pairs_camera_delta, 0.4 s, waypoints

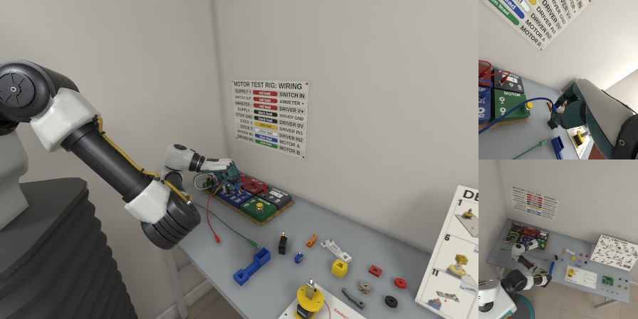R -12 89 807, 54 81 21, 84 -53 -12, 0, tips 15 35 124, 16 57 126, 7 44 68, -10 42 60, -22 40 54. Base. Camera 580, -7 -91 -41

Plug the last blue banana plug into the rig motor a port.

position x=+36 y=-51 z=+37 rotation rx=+21.4 ry=+5.5 rz=+1.7 thumb thumb_x=+1 thumb_y=+6 thumb_z=-1 index index_x=+1 index_y=-6 index_z=-2 middle middle_x=+0 middle_y=+0 middle_z=+0 ring ring_x=+0 ring_y=+0 ring_z=+0 little little_x=+0 little_y=+0 little_z=+0 | base forward=+0 left=+0 turn_left=+0.0
